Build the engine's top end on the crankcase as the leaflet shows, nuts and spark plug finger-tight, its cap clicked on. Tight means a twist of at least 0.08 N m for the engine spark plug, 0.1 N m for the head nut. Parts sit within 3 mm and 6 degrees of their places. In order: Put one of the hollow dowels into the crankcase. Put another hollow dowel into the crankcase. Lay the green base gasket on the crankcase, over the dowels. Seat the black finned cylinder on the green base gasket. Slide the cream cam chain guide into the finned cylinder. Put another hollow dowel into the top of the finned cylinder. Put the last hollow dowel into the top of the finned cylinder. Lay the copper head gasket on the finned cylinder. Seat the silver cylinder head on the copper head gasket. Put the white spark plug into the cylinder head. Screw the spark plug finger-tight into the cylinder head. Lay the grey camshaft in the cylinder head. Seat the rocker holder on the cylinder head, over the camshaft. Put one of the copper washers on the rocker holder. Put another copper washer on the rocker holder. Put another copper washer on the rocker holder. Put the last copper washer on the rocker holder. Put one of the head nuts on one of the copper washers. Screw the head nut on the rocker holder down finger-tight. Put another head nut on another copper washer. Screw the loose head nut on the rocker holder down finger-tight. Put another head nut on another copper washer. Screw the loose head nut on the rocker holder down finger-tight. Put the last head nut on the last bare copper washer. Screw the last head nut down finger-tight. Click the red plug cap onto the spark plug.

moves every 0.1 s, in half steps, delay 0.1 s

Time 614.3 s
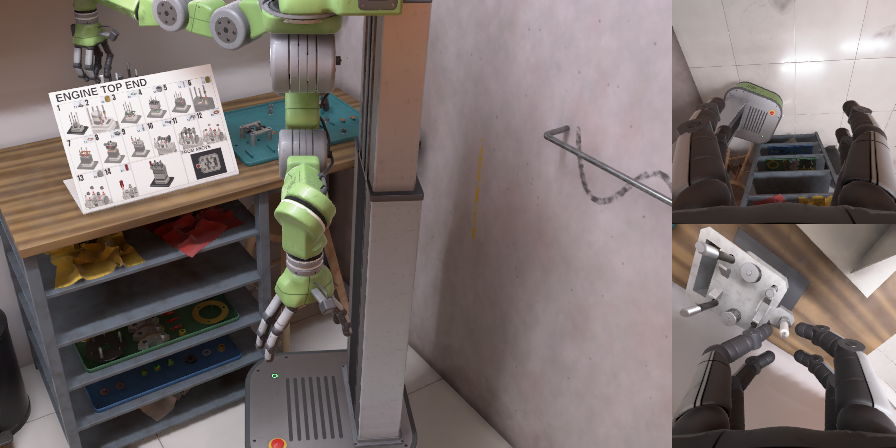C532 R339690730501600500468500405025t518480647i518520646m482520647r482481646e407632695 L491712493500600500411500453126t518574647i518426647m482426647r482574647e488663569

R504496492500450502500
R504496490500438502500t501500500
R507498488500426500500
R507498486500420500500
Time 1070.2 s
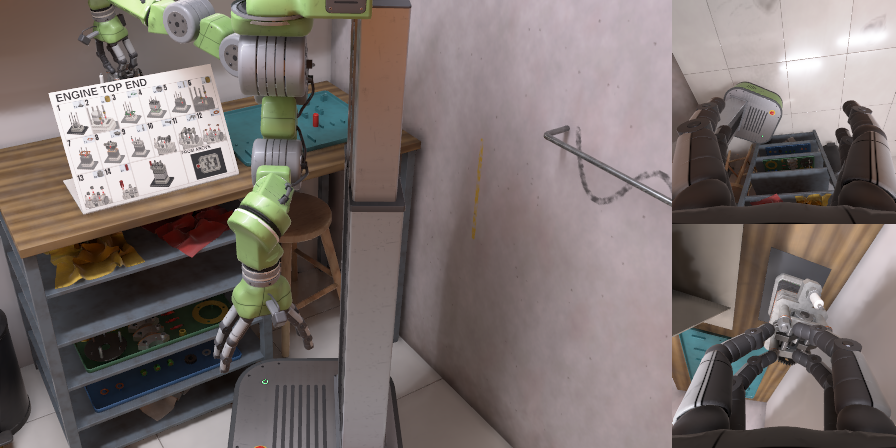C532 R357684731512598516419500559019t519483646i518518647m482517647r482483646e416635684 L474712486500600500408500460126t518574647i518426647m482426647r482574647e476664561

R558496493
R560498493
R560498493
R558500493
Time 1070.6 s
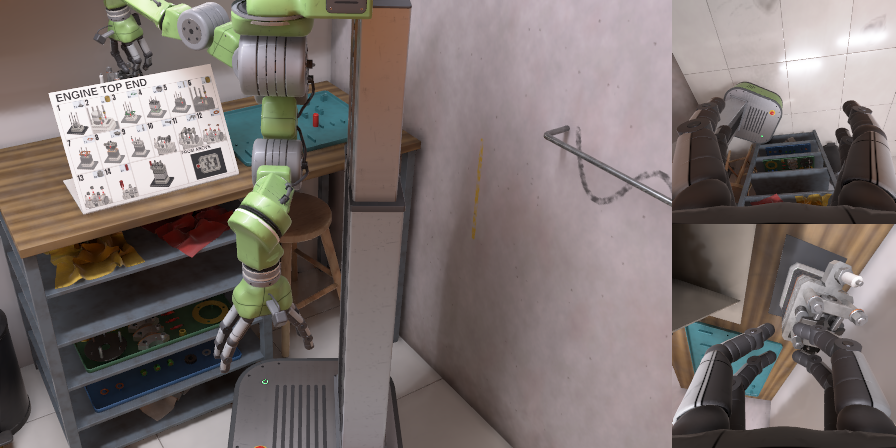C532 R368683730511598517419499559019t519483646i518518647m482517647r482482646e426638681 L475712486500600500408500460126t518574647i518426647m482426647r482574647e476664561

R554500493
R544500493
R532498495
R518498498
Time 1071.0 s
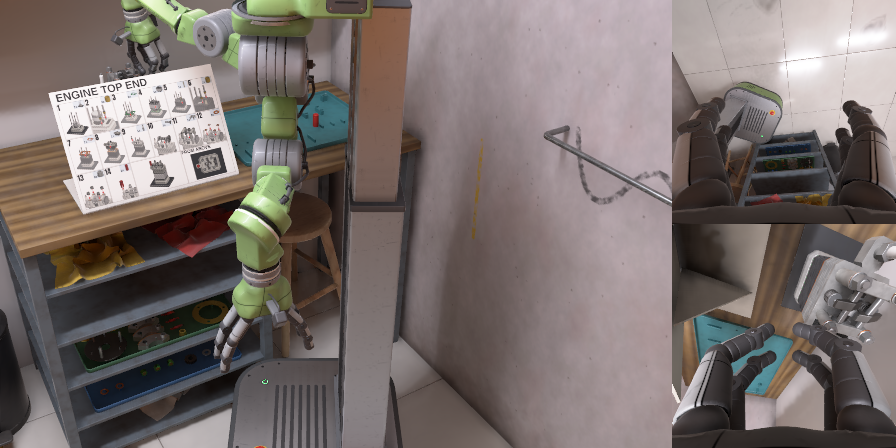C532 R379683729511598517419499559019t519483646i518518647m482518647r482482646e434641677 L475712486500600500408500460126t518574647i518426647m482426647r482574647e476664561

hold
hold
hold
R514504508500502498500t500495500i500504500m500504500r500496500
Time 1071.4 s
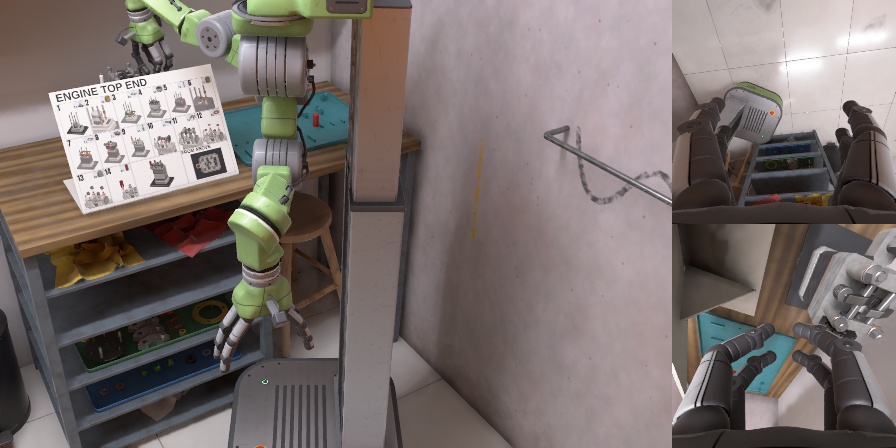C532 R381683729512598516419500559019t519483646i518518647m482518647r482482646e436641677 L474712486500600500408500460126t518574647i518426647m482426647r482574647e476664561

R526508515502506496500
R540512523502510496500t500496500i500504500m500504500
R553518529504514494500
R571524537504518490500
